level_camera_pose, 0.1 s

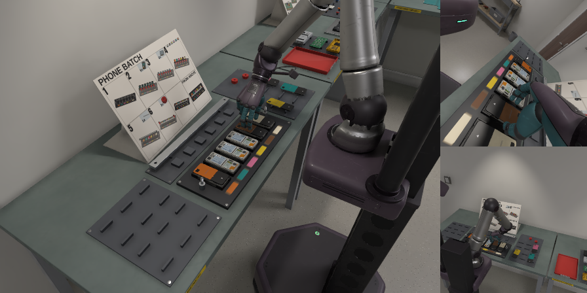R 113 690 904, -2 100 1, -53 -1 -85, 47, tips 14 16 124, 24 78 125, 6 77 125, -10 41 60, -21 40 55. Camera 737, 0 67 75, 100 0 0
R528673476498600501447499415047t500500500i500500500m500500500r500500500l500500500

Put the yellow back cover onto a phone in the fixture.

R531668480498600500446499416047m500501500r500498503l500499504
